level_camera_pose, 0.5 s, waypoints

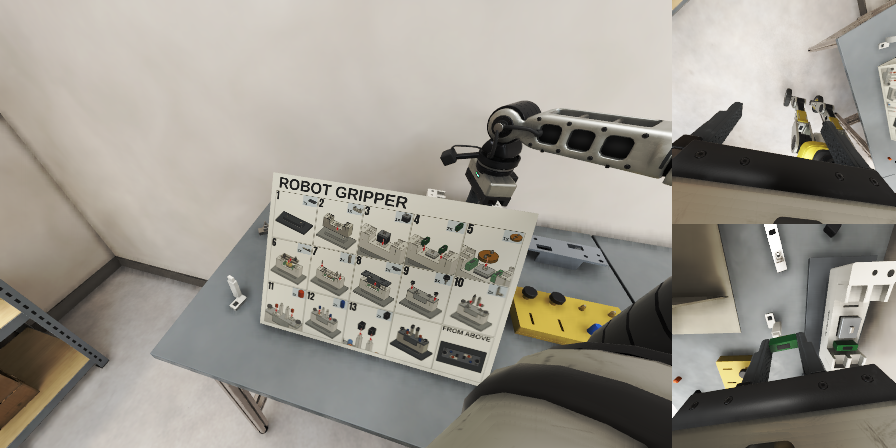R 300 376 452, 0 100 0, 8 0 100, 35. L -391 146 -20, 0 100 0, 85 0 52, 110. Base. Head -31 41. Camera 508, 0 66 75, 100 0 0
R575594363500600500508500600035 L402536245500600500585500552110 B500500500 E500500

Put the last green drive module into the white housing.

R575598386500600500524500597000
